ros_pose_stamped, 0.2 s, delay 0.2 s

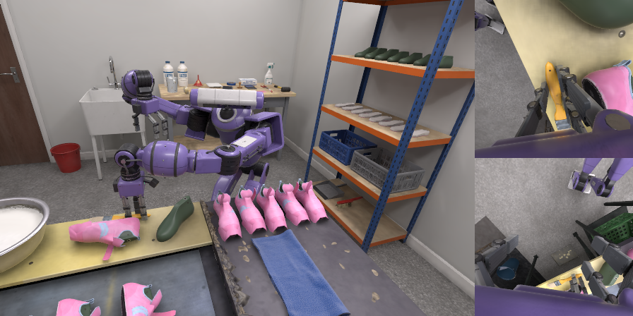R 412 -263 214, 0 0 -100, 0 100 0, 128. L 692 -81 20, 0 0 -100, 77 63 0, 22. Camera 1222 578 663, -81 -38 -45, -45 89 5
right_pose: {position: {x: 0.4121, y: -0.2630, z: 0.2144}, orientation: {x: 0.001, y: 1.000, z: 0.001, w: 0.001}}
right_gripper: {position: 0.1279}
left_pose: {position: {x: 0.6924, y: -0.0805, z: 0.0203}, orientation: {x: -0.428, y: -0.904, z: -0.001, w: 0.001}}
left_gripper: {position: 0.0223}

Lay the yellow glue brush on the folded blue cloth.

right_pose: {position: {x: 0.4122, y: -0.2630, z: 0.2144}, orientation: {x: 0.001, y: 1.000, z: 0.001, w: 0.001}}
left_pose: {position: {x: 0.6895, y: -0.0791, z: 0.0444}, orientation: {x: -0.428, y: -0.904, z: 0.000, w: 0.001}}
left_gripper: {position: 0.0002}
